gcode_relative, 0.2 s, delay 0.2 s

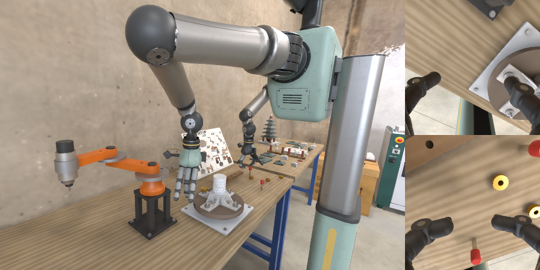R 349 -224 95, -2 -6 -100, -33 -94 6, 39, tips 0 -29 129, 23 102 129, 0 28 131, -23 98 133. L 304 330 180, 0 0 -100, 52 -85 0, 74, tips 0 47 145, 23 -101 131, 0 -45 146, -23 -101 131. Base. Camera -130 804 496, 62 -76 -19, -77 -64 4

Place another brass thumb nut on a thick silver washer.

T1 G91 G1 X-1.6 Y-11.7 Z-24.9 A0.7 B-0.1 C-0.5 S39.2
T1 M100 (ring) 0.0 1.3 -0.1
T2 G91 G1 X-0.1 Y-0.5 Z0.2 A0.0 B0.0 C0.0 S74.8
